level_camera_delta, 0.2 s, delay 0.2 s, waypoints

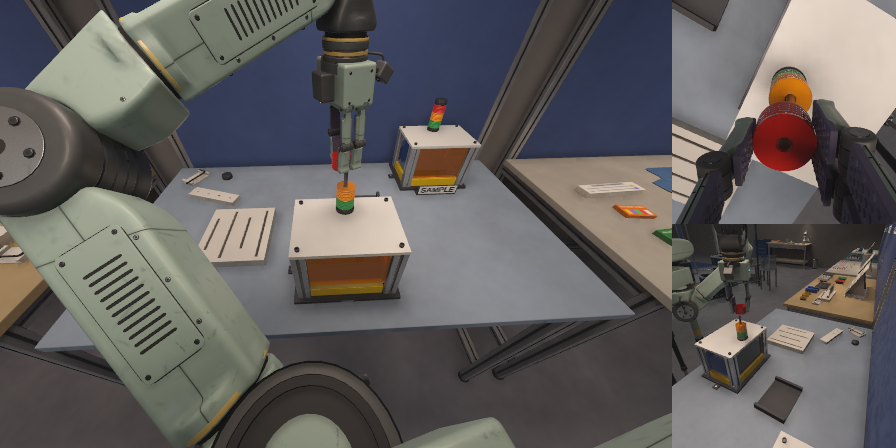R 12 204 389, 0 100 0, 50 0 -87, 38. Base. Camera 501, 0 70 71, 100 0 0

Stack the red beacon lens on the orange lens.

R507503500500500500488 B500500500
